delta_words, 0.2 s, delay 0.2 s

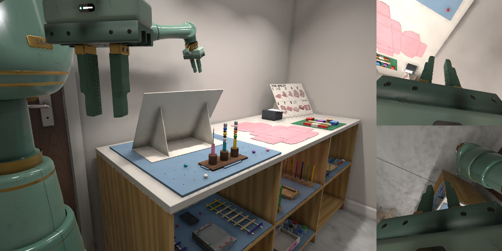R -102 39 273, 0 100 0, -98 0 18, 26. L 52 -25 1266, 25 91 34, -81 0 59, 22. Base. Camera 1142, 0 23 97, 100 0 0

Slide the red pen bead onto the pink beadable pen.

R near 1 tipaway 0 L near 1 B482514493
